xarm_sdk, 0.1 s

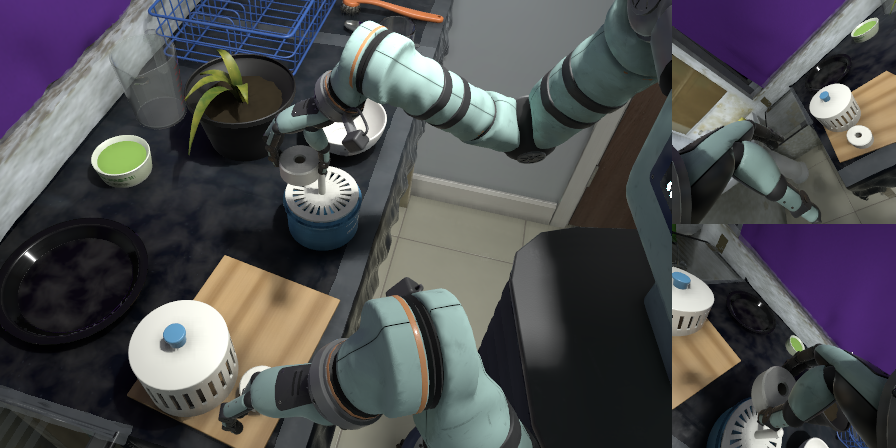R 422 -280 204, 0 0 -100, 97 -25 0, 51, tips 12 8 105, 18 71 106, 4 71 106. L 395 89 242, 0 0 -100, -100 0 0, 81, tips 13 10 103, 18 -89 104, 3 -89 105. Base. Camera 341 273 768, 4 -62 -78, -100 -5 0
right.set_servo_cartesian([422.4, -280.0, 203.7, 180.0, -0.1, 75.2])
right.set_gripper_position(533)
right.move_thumb(12.3, 7.9, 105.0)
right.move_index(17.6, 71.1, 105.6)
right.move_middle(3.6, 71.0, 105.5)
left.set_servo_cartesian([394.9, 88.6, 241.8, 179.8, 0.1, -90.0])
left.set_gripper_position(850)
left.move_thumb(12.8, 10.3, 103.3)
left.move_index(17.8, -89.0, 104.3)
left.move_middle(3.4, -89.5, 105.3)
base.move(0.0, 0.0, 0.0)

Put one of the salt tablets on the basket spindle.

right.set_servo_cartesian([410.6, -305.6, 202.0, 180.0, 0.0, 75.3])
right.set_gripper_position(378)
right.move_thumb(12.9, 26.9, 103.0)
right.move_index(17.0, 58.8, 104.5)
right.move_middle(3.9, 64.3, 104.5)
left.set_servo_cartesian([394.9, 88.7, 241.8, 179.8, 0.1, -90.0])
